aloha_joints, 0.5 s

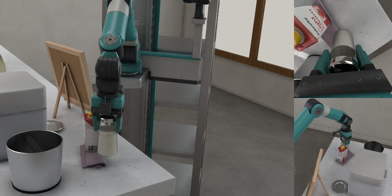R joints -9 44 87 0 49 4, 751 -19 1048, 0 0 -100, -8 100 0, 59. Torso joints 784. Camera 1817 310 1524, -93 -18 -32, -21 98 5
[-0.152, 0.766, 1.516, -0.007, 0.861, 0.074, 0.63, 0.784]

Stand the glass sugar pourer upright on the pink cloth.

[-0.079, 0.819, 1.499, 0.005, 0.827, -0.060, 0.51, 0.785]
